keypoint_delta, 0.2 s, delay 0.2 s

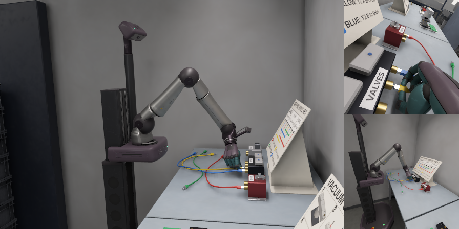R 308 485 1483, 27 95 -16, -35 -6 -93, 1, tips 15 35 105, 19 57 108, 7 45 63, -10 44 56, -22 42 51. Base. Camera 510, -1 13 99, 100 5 0

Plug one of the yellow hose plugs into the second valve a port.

R516499500498500494500500503t505518489i505479486m500500500r500499499l500500500 B500500500
